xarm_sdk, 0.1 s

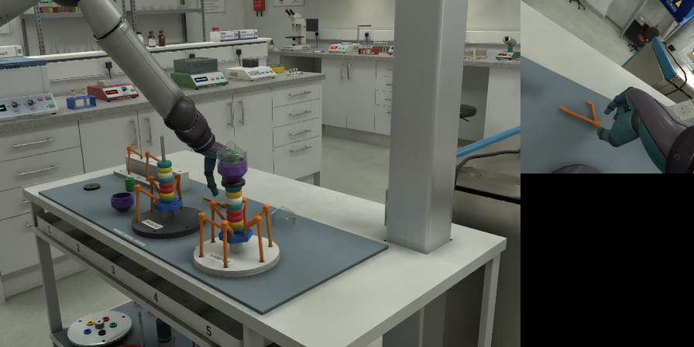R 642 -233 59, 0 4 -100, 99 -17 -1, 16, tips 15 25 124, 15 69 126, 6 44 74, -10 40 66, -22 39 59. Base. Camera -159 -1251 486, 64 71 -29, 73 -68 -3
arm.set_servo_cartesian([642.5, -233.1, 58.6, -179.7, -2.1, 80.4])
arm.set_gripper_position(145)
arm.move_thumb(14.7, 25.2, 124.4)
arm.move_index(15.2, 69.4, 126.0)
arm.move_middle(6.3, 43.8, 73.7)
arm.move_ring(-9.5, 40.2, 65.8)
arm.move_little(-21.6, 39.3, 59.0)
base.move(0.0, 0.0, 0.0)

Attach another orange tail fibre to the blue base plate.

arm.set_servo_cartesian([642.6, -235.2, 61.2, -180.0, -22.3, 81.0])
arm.move_thumb(15.2, 24.7, 124.4)
arm.move_index(15.0, 69.6, 125.9)
arm.move_middle(6.3, 44.3, 73.1)
arm.move_ring(-9.5, 40.1, 65.6)
arm.move_little(-21.5, 39.3, 59.1)
base.move(0.0, -0.1, 0.0)
